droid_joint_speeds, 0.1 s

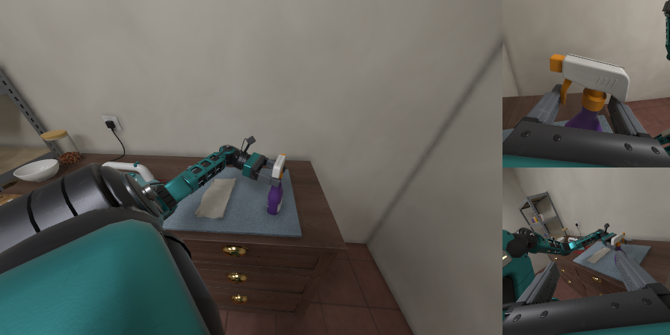R joints 32 37 -15 126 -65 65 -27, 346 -53 386, -5 99 -10, 99 4 -14, 94. L joints 12 48 3 73 -55 79 -85, 483 356 178, 43 -88 -18, -90 -44 -1, 76. Torso joints 260. Camera 98 67 532, 54 62 -56, 75 -66 0

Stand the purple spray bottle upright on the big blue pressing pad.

[0.01, 0.00, -0.01, 0.00, -0.01, 0.00, 0.01, 0.00, 0.03, 0.00, -0.01, -0.02, 0.00, 0.01, 0.00, 0.11, -0.001]
